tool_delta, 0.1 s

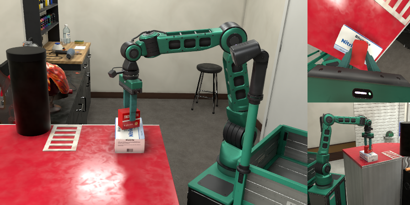R -76 548 1258, 0 100 0, -47 0 88, 48. Camera 1616, 2 36 93, 100 -5 0

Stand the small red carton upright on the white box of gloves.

R499500505500500500493
